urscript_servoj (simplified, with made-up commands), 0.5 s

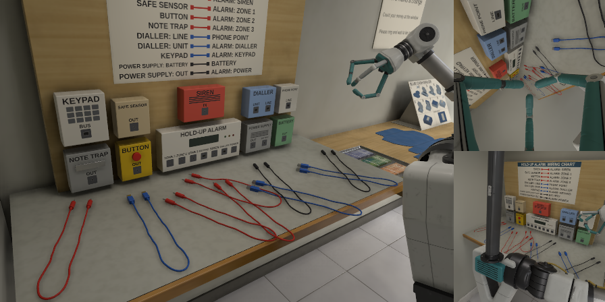R joints 72 91 -18 106 -50 82 36, 477 -290 299, 45 65 -61, -89 29 -35, 25, tips 0 -19 167, 17 10 168, -17 10 168. Torso joints 175. Base. Camera -26 717 495, 67 -63 -39, -67 -74 5
servoj([1.2495, 1.5834, -0.3128, 1.8549, -0.8639, 1.4350, 0.6368])
rq_move(218)
set_thumb([0.000, -0.019, 0.167])
set_index([0.017, 0.010, 0.168])
set_middle([-0.017, 0.010, 0.168])
set_torso([0.175])
set_base([0.000, 0.000, 0.0000])

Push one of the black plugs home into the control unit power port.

servoj([1.7183, 1.2181, -0.8313, 1.7892, -1.0297, 1.5245, -0.1715])
set_base([0.000, 0.000, -0.0001])
